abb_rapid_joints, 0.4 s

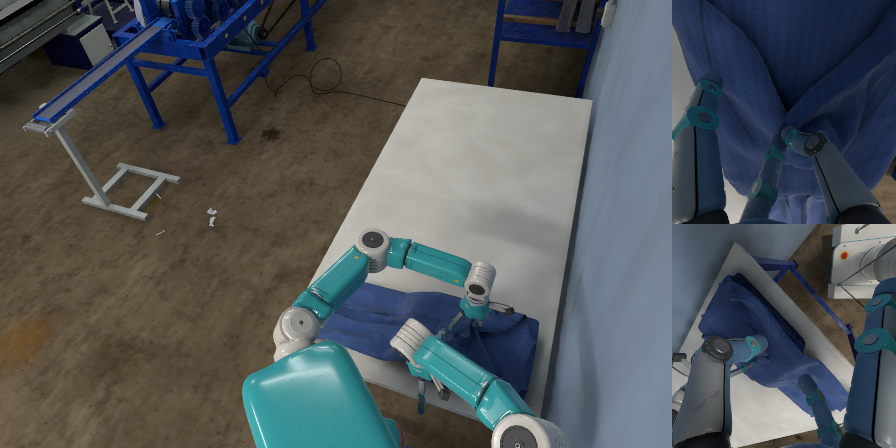R joints 128 21 -82 105 -73 76 158, 298 77 317, 28 4 -96, -64 75 -16, 45, tips 0 -29 123, 93 0 111, 0 29 123, -96 0 109. L joints 75 48 -71 83 -95 86 -45, 531 234 130, 2 1 -100, -7 -100 -1, 0, tips 0 6 125, 75 0 122, 0 -5 127, -76 0 122. Torso joints 462. Base. Camera -13 -364 1425, 20 65 -74, 91 -40 -11
T_ROB_R: MoveAbsJ [128.4,21.0,-81.8,105.4,-72.8,75.6,158.0], vmax, fine, tool0;
T_ROB_R: g_MoveTo 45.2;
T_ROB_R: Set_thumb [0.0,-29.4,122.7];
T_ROB_R: Set_index [93.1,0.0,111.3];
T_ROB_R: Set_middle [0.0,29.2,123.0];
T_ROB_R: Set_ring [-96.1,0.0,108.6];
T_ROB_L: MoveAbsJ [74.8,48.5,-70.7,83.3,-95.1,85.7,-44.6], vmax, fine, tool0;
T_ROB_L: g_MoveTo 0.0;
T_ROB_L: Set_thumb [0.0,5.7,124.8];
T_ROB_L: Set_index [75.0,0.0,122.3];
T_ROB_L: Set_middle [0.0,-4.8,127.3];
T_ROB_L: Set_ring [-75.6,0.0,121.8];
Set_torso [462.1];
Set_base [0.0,0.0,0.0];

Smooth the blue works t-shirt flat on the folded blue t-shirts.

T_ROB_R: Set_thumb [0.0,-29.5,122.7];
T_ROB_R: Set_index [96.0,0.0,108.5];
T_ROB_R: Set_middle [0.0,29.8,122.5];
T_ROB_R: Set_ring [-95.6,0.0,109.0];
T_ROB_L: MoveAbsJ [75.5,45.8,-71.2,76.2,-96.0,85.0,-46.2], vmax, fine, tool0;
T_ROB_L: Set_thumb [0.0,-10.2,115.1];
T_ROB_L: Set_index [75.6,0.0,121.8];
T_ROB_L: Set_middle [0.0,20.6,112.8];
T_ROB_L: Set_ring [-75.8,0.0,121.6];
